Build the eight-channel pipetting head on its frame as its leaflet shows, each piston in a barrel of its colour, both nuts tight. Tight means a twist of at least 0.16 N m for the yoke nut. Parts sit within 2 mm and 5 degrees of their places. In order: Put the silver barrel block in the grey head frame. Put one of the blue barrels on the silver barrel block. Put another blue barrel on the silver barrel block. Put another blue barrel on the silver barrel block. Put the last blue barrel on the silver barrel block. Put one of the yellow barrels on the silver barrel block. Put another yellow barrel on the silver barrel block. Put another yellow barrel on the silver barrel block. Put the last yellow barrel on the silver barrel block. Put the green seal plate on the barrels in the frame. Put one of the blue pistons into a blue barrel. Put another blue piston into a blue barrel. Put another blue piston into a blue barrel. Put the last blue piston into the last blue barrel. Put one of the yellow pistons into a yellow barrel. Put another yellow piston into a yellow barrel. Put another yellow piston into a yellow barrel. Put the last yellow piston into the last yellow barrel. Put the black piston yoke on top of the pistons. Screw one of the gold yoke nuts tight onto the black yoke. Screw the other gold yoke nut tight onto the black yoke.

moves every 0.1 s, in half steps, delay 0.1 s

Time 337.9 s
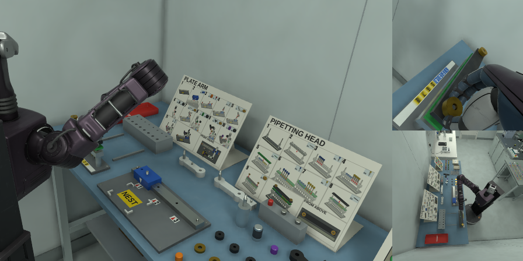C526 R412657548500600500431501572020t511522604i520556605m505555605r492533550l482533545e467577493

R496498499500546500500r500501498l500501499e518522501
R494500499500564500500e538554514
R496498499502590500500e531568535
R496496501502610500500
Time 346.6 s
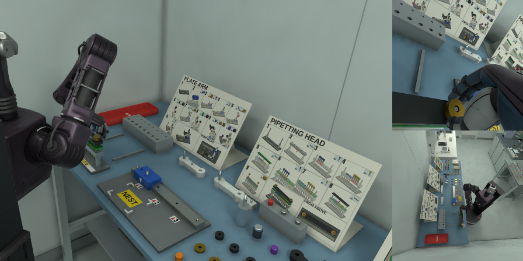C526 R412657549500600500599500516018t506524604i521552605m504556605r491536547l482535543e427567515

R500498498500540500500e479502507
R500498498500530500500
Rt516527489
hold
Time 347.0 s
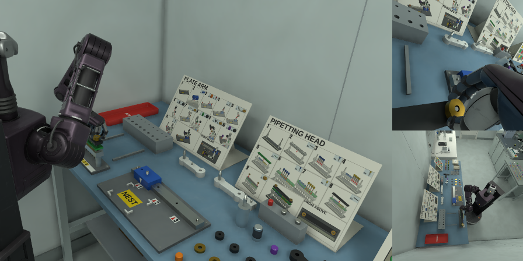C526 R412657549500600500600500494017t506524604i521552605m504557605r491536547l482535543e423567517

Rt517526489i497489496m500484493
hold
R500498498500506500500
R500500498500516500500
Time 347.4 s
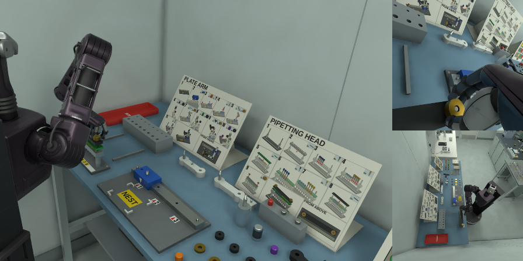C526 R412657549500600500600500493018t509524604i521552605m505556605r491536547l482535543e423567517

R501500496500526500500
R501498496500532500500t516528488
R499498494500528500500t505525490i497489496m500482492
R493498491500516500500t492512495m500487495
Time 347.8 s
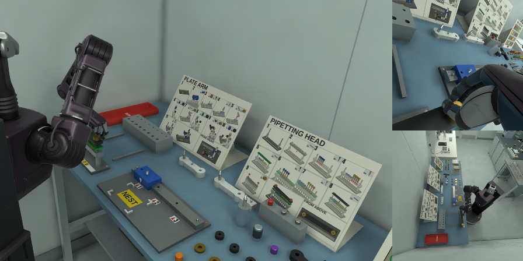C526 R414657549500600500597500475000t525543597i519548604m505552604r491536547l482535543e423569518

Rt491506499i499491497
Rm499490496
Rt492506498i499490497m499489496
Rt494506497i499489496m499488495
Rt493500500i499494498m499493497r500500501l500500501
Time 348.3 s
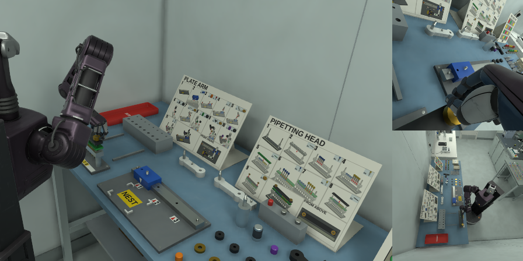C526 R414657549500600500596500472000t524545598i519548604m506551605r491536547l482535543e423569518

Rt493483505i500506500m500504499r500498503l500500503
R486500496500496502500t491472507i500516501m500513501r500499505l500499504
R487500494500492502500t491471507i501514501m500514501r500499507l501498506
Rt489463506i501514501m500513501
Rt485463504m500506500
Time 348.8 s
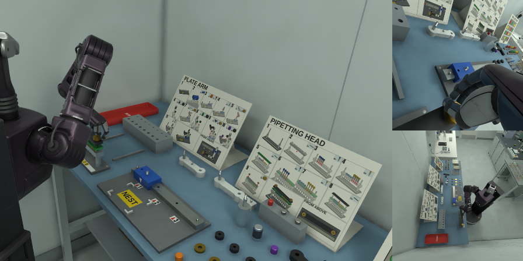C526 R413657549500600500597500474011t526537600i520560605m505561605r492534552l482534547e423568518

Rt488479499i500504500
Rt496499500r500500501
Rt500508500
Rt503510501
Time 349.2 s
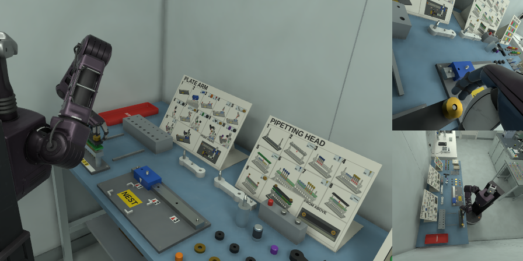C526 R412657548499600500597501475050t510504604i520567605m505567605r492534555l482533550e423568518

hold
Rt501500500i500503500m500502500
R498486498t500492500i500509500m500509500
R498464498500498498500e489474476
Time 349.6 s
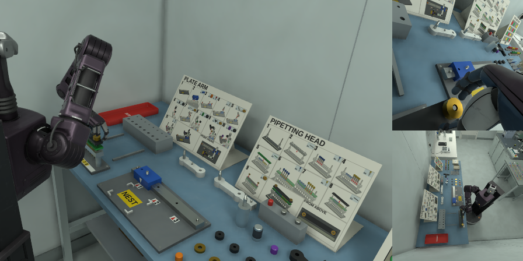C526 R412657548499600500597501475043t512511605i520567605m505567605r492534555l482533550e423568518

R499446490500492498500e488460456
R499436480500482500500e484448439
R500436470500474500500e494448428
R501438466500470500500
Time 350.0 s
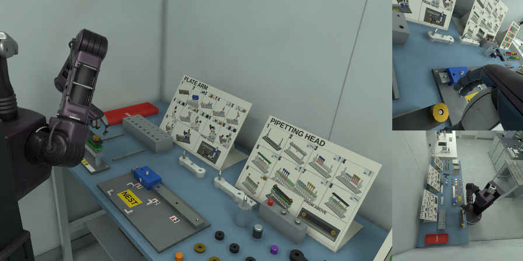C526 R412648546500600500598500481059t512504605i520575605m505576605r492534555l482533550e421561510

R501444464500470500500
R503444466500470500500
R502450470500472500500
R500458474498476500500
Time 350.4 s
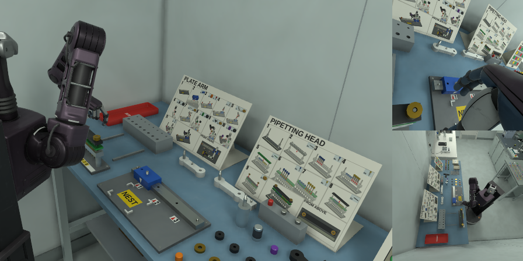C526 R413636539500600500600500502060t512503605i520575605m505576605r492534555l482533550e425554496

R499472482498484498500
hold
R498496500500498500500
hold
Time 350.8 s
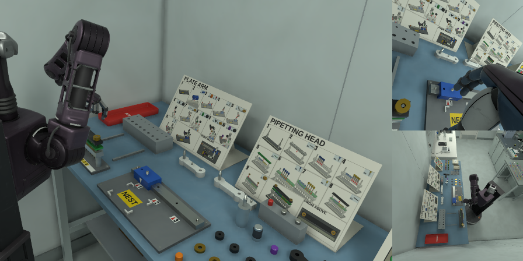C526 R413630535500600500599500515060t512503605i520575605m505576605r492534555l482533550e429552489

hold
hold
hold
hold
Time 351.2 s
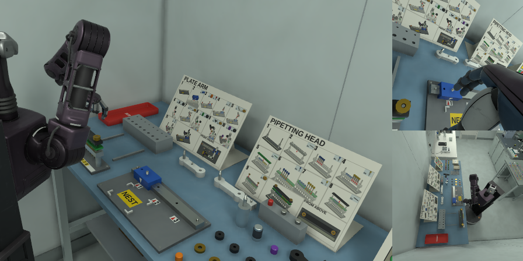C526 R413630535500600500599500515060t512503605i520575605m505576605r492534555l482533550e429552489

hold
hold
hold
hold
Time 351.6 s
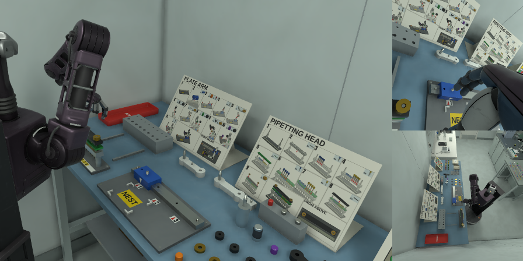C526 R413630535500600500599500515060t512503605i520575605m505576605r492534555l482533550e429552489

hold
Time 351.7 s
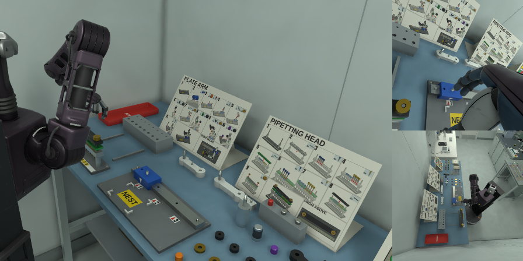C526 R413630535500600500599500515060t512503605i520575605m505576605r492534555l482533550e429552489

hold
R498500500
done
